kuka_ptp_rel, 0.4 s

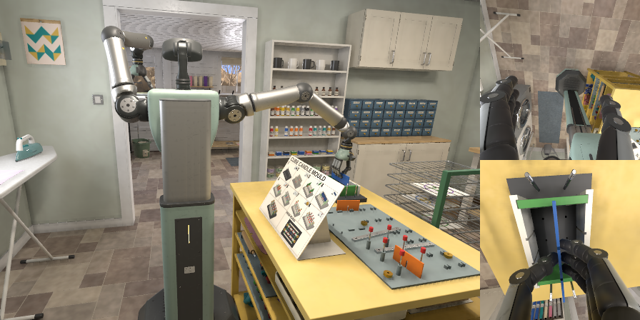R joints 26 112 -100 60 -27 52 -24, 28 -843 954, 1 8 -100, 1 100 8, 0, tips 0 -10 145, 23 7 146, 0 7 147, -23 7 146. L joints 159 14 -146 83 -83 67 -144, 509 228 1363, 0 0 -100, 0 -100 0, 126, tips 0 76 145, 23 -74 147, 0 -74 147, -23 -74 147. Torso joints 785. Base. Camera -1301 58 1432, 94 -23 -26, -23 -97 3

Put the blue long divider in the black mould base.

R: PTP_REL {A1 2.93, A2 -2.59, A3 -3.56, A4 -1.36, A5 1.71, A6 -1.24, A7 0.98}
